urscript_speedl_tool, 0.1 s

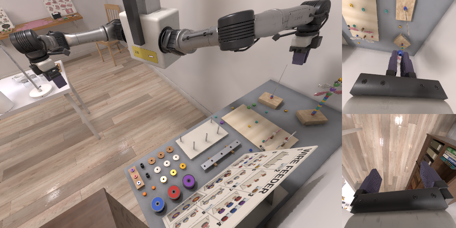R -557 363 601, 0 100 0, 79 0 -61, 94. L 501 378 616, 12 98 -16, 81 -1 58, 12. Base. Camera 1450, -7 72 69, 100 10 0

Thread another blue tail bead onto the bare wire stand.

speedl(in_tool([0.000, 0.000, 0.000, 0.00, 0.00, 0.00]), a=5) # right
rq_move(0) # right
speedl(in_tool([0.069, 0.014, 0.049, 0.09, 0.04, 0.11]), a=5) # left
rq_move(231) # left
set_base([0.000, 0.000, 0.00])
